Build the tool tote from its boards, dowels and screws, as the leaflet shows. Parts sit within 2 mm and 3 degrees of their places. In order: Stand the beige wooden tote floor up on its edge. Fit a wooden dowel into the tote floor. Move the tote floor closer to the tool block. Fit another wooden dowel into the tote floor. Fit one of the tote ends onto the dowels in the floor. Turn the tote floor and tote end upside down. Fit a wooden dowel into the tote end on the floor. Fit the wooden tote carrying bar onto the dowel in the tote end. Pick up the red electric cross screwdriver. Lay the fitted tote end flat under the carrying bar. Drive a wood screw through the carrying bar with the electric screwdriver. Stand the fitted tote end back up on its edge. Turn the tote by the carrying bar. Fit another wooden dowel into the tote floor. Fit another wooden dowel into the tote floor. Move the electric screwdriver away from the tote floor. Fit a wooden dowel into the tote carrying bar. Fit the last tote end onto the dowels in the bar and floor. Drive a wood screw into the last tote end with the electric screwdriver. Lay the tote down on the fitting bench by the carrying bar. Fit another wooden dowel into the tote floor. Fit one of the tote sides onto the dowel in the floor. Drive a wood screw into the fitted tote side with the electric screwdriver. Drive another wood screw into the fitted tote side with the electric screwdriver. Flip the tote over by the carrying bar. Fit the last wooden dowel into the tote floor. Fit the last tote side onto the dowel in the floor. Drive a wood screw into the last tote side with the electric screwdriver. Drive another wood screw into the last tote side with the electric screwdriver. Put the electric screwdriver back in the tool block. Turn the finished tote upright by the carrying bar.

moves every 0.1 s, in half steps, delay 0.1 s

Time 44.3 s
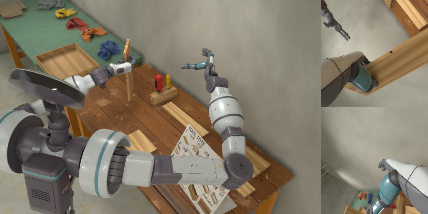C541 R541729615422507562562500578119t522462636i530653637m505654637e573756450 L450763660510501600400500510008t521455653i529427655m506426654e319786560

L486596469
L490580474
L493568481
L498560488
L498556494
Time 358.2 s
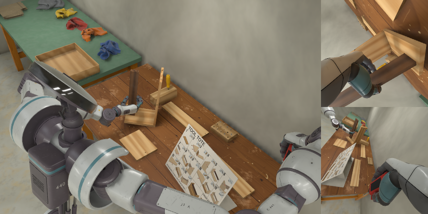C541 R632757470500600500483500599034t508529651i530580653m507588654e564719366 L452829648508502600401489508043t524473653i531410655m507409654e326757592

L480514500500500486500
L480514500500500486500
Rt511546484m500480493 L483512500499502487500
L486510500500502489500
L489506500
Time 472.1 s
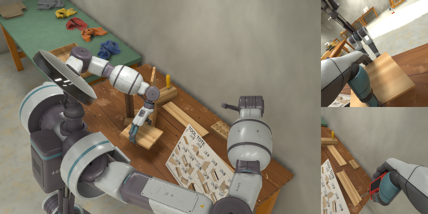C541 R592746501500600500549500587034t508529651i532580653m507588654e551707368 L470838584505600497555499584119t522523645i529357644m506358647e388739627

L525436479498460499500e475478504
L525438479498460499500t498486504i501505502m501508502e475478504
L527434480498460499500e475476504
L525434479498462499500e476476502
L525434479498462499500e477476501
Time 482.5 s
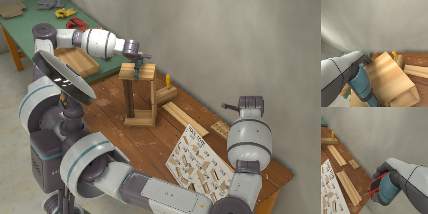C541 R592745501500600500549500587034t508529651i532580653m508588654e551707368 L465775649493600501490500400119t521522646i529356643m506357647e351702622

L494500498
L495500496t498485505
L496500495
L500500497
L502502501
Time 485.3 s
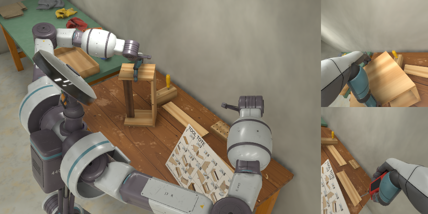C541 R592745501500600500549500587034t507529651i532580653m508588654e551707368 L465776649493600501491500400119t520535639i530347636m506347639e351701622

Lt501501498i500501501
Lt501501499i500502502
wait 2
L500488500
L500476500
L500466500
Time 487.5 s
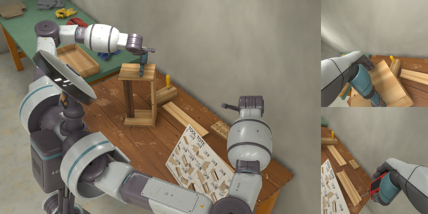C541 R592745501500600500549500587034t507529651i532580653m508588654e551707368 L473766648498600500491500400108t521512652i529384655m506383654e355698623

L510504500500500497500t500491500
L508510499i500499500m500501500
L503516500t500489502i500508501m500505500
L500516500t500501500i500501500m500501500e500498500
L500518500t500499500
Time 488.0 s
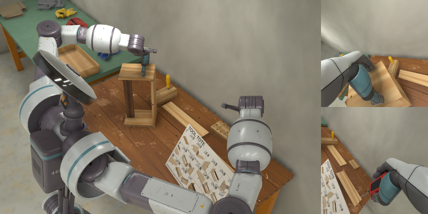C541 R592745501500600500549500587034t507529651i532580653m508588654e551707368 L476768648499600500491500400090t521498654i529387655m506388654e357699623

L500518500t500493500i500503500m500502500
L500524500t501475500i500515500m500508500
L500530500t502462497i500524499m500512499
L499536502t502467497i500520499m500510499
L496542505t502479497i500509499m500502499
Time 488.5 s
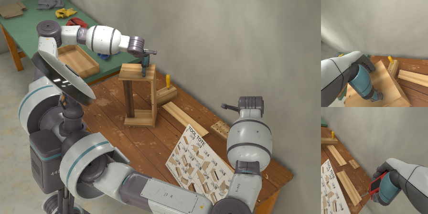C541 R592745500500600500549500587034t507529651i532580653m508588654e551707368 L476770648500600500491500400070t521487655i529398655m506395654e358699623

L497548508502500501500t501497499i500497500m500496500
L497552508t500509501i500491501m500493501
Lt501513501i501489501m500493501
Lt500515502i501487501m500494501
Lt500517502i501486501
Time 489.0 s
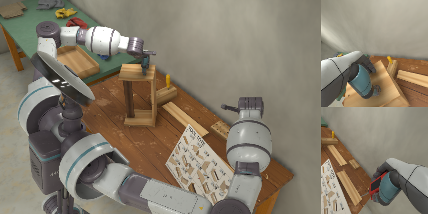C541 R591746500500600500549500587034t507529651i532580653m508588654e551707368 L476771647502600500490500400052t521473652i529406654m506395653e357700623

L497550508t500518502i500486501m500495501
Lt500519501i500488500m500495501
hold
L496552505i500489500
Rt514547483m500480493 Lt501518501
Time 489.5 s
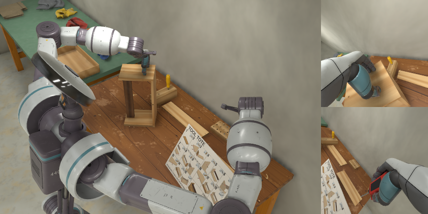C541 R591746500500600500549500587034t507529651i532580653m508588654e551707368 L476771648502600500490501400062t521476652i530395655m506393654e357700623

L496554502
Lt501518501
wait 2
L496526502
L496498502e501492498
L496468505t500515501e496480495
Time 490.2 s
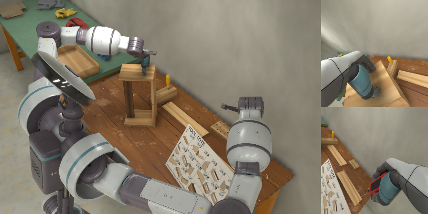C541 R592746500500600500549500587034t508529651i532580653m508588654e551707368 L476771648501600500490500400068t521480652i530392655m506392654e357700623

L498444503e498476493
L497452498e499480494
L496484495t500502500i500499500m500499500
hold
hold
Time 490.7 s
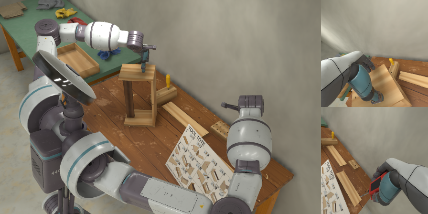C541 R592744500500600500549500587034t508529651i532580653m508588654e551707368 L475762648500600501491501400086t521495653i530389655m506388655e357696622

hold
hold
hold
R497496498 L497482498
R498498499 L498468499
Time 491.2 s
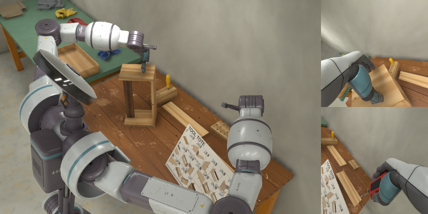C541 R592745501500600500549500587034t508529651i532580653m508588654e551707368 L476762649500600501491501400088t521496653i530388655m506388655e357696622

L500462500
L500474500
L502486501
hold
hold
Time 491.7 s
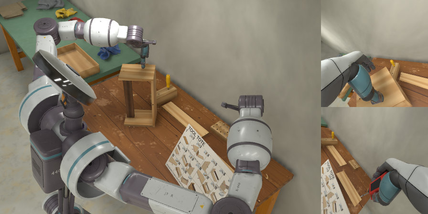C541 R592744501500600500549500587034t508529651i532580653m508588654e551707368 L476754648500600501491501400088t521496653i530388655m506388655e356695622

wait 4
L500504500
hold
hold
hold
Li500498500
Lt500504500i500494500m500497500
Lt500510500i500488500m500491500
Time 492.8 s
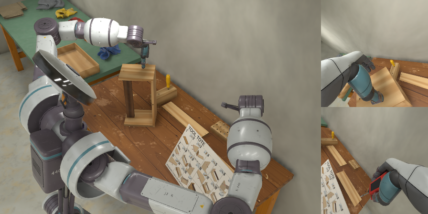C541 R592745501500600500549500587034t508529651i532580653m508588654e551707368 L476755648500600501491501400088t521496653i530388655m506388655e356695622

Lt500515499i500486499m500486500
Lt500513498m500485500
Li500494499
hold
hold
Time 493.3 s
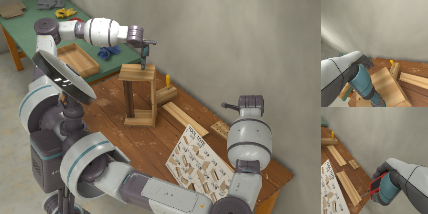C541 R592745501500600500549500587034t508529651i532580653m508588654e551707368 L476755648500600501491501400119t521512652i530372654m506371655e356695622

Lt500501500
hold
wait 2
L514492495502504504500t500492502i500506501m500503500
L533478489504508508500t500488502i500509501m500506500e540472500
L557462480508512513500t500486501i500511501m500509500e568456498
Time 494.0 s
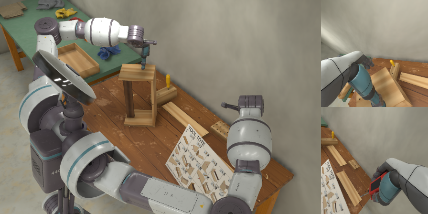C541 R592745501500600500549500587034t508529651i532580653m508588654e551707368 L477754648498600501489501401118t521511653i530374654m506371655e357694622

L575450473510516517500t500488500i500510500m500510500e586446494
L589444467512520521500t500490500i500510500m500511500e604444490
L592440466513524522500t500490500i500511500m500511500e609444484
L585448463514526525500t500494500i500510500m500511500e603448479
L573456465515526524500t500495500i500505500m500510500e593452475
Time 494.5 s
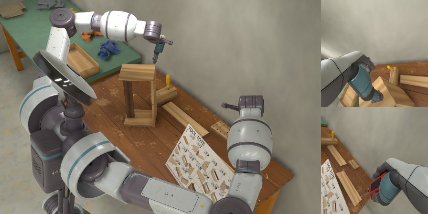C541 R592745501500600500549500587034t508529651i532580653m508588654e551707368 L499740640480597514469507405080t521491653i530392655m506389655e385679619

L559470464515526524500i500503500m500505500
L548482466515526524500t500497500i500502500m500501500
L535496466515526524500t501484499i500512499m500504499
L527502467515526524500t500499500i500501500m500502500
L518510469515528524500i500498500
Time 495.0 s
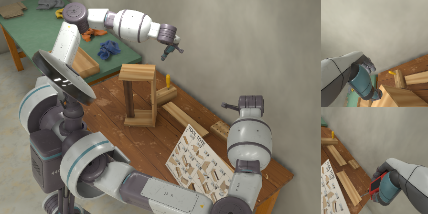C541 R592745501500600500549500587034t508529651i532580653m508588654e551707368 L509735633467589530449510415063t522482653i530401654m506396654e399672614

L512514467515528524500e528484486
L505520469516528522500t500504500e524482485
L499526467518528523500
L494532468519526521500
L488536469517526520500
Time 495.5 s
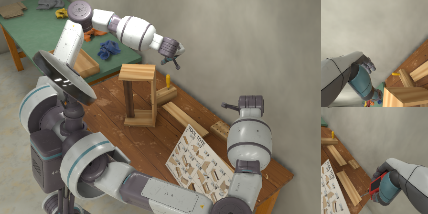C541 R592745501500600500549500587034t508529651i532580653m508588654e551707368 L511739626460575552428509432072t521488653i530396655m506396655e405668611

L480542470517528520500
L474548471519528519500
L467554471521526518500e503500500
Rt514548482i497474490m500481493 L463560470521526518500e500518510
L457566471522528517500e493542522
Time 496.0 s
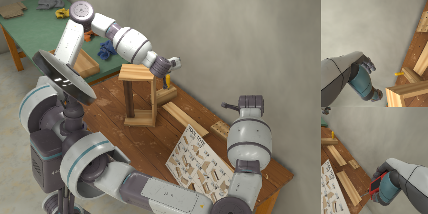C541 R592745501500600500549500587034t508529651i532580653m508588654e551707368 L505750619464557573412505452072t521488653i530396655m506396655e407669611

L449578472521526515500e491552528
L440582473525526513500e488566533
L435586474525526513500e481584539
L427592474524526511500e469612545
L424594478523524509500e457628545
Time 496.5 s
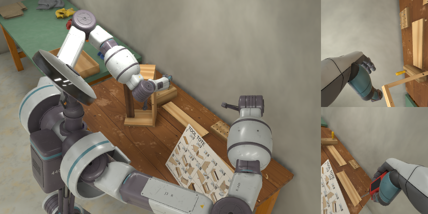C541 R592745501500600500549500587034t507529651i529580654m509588654e551707368 L492769612478537590403502476072t521488653i530396655m506396655e404683618

L421594482522520507500e443640543
L422592484521518505500e433642533
L420590488519516504500e419638522
L418590489518512503500e410634513
L417588491517512500500e399626502
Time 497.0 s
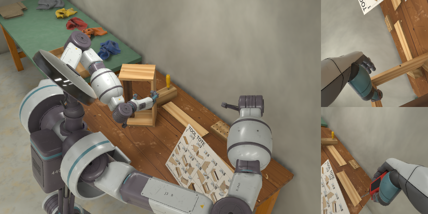C541 R592745501500600500549500587034t507529651i529580654m509588654e551707368 L473791608493520598400500493072t521488653i530396655m506396655e389717627

L417588491517512500500e392618492
L416590492516512502500e384606481
L418590494514512501500e383594473
L422584497514512501500e387578468
L430578503513510502500e395562464
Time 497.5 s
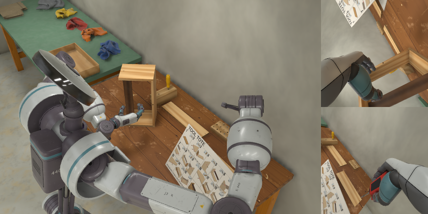C541 R592745501500600500549500587034t507529651i529580654m509588654e551707368 L453812605503507600400501503072t521488653i530396655m506396655e362745625

L448560524512508501500e405538467
L464542545507506500500e414512471
L482526561
L496510566502502501500
L503502560500502500500
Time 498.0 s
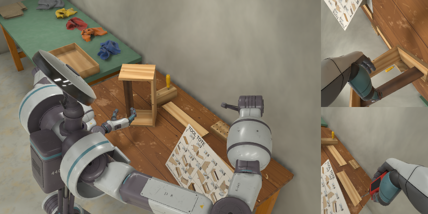C541 R592745501500600500549500587034t507529651i529580654m509588654e551707368 L444823614508501600400500508072t521488653i530396655m506396655e340753617

L501502546
L502500524
hold
hold
hold
L499500502
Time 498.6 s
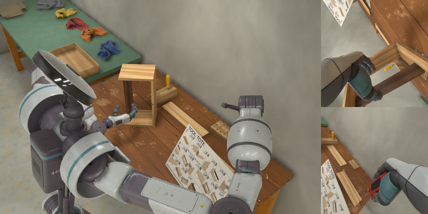C541 R592745501500600500549500587034t507529651i529580654m509588654e551707368 L445823622508501600400500508072t521488653i530396655m506396655e337750617

L499500504
L501504516
L503506532
L504506548
L503502560
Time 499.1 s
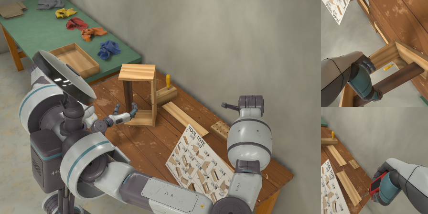C541 R592745501500600500549500587034t507529651i529580654m509588654e551707368 L445824626508501600400500508072t521488653i530396655m506396655e336749617

L504500562500500500500
L505498564e496482502
L505500561
Ri500474490m498482494 L503500560500500500500
L502500551
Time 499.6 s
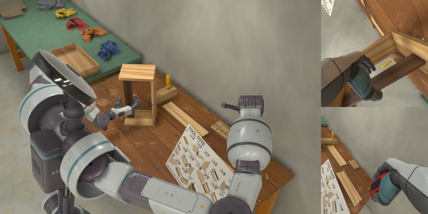C541 R592745501500600500549500587034t507529651i529580654m509588654e551707368 L446824642508500600400500508072t521488653i530396655m506396655e334745617

L503498537
L501498518
hold
L500500500
hold
hold
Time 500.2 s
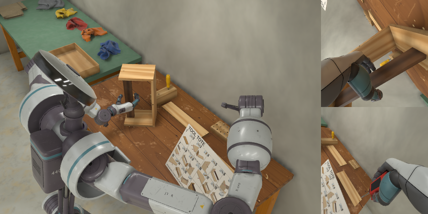C541 R592745501500600500549500587034t507529651i529581654m507588654e551707368 L447824649508500600400500508072t521488653i530396655m506396655e333744617

hold
hold
L498498499
hold
Rt513547482m500481493
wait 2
Lt500496500i500504500m500504500
